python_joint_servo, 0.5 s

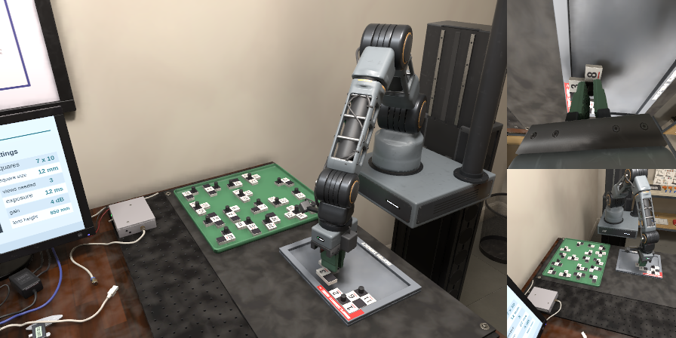R joints -30 39 101 0 39 104, 467 236 835, 1 0 -100, -96 -28 -1, 11. Torso joints 475. Base. Camera 936 817 1441, -39 -80 -45, -89 46 -4
arm.servo_j([-0.526, 0.686, 1.764, -0.004, 0.681, 1.813])
arm.gripper.move(0.011)
torso.move(0.475)
base.move(0.000, 0.000, 0.000)

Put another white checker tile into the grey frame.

arm.servo_j([-0.526, 0.713, 1.759, -0.005, 0.662, 1.814])
arm.gripper.move(0.000)
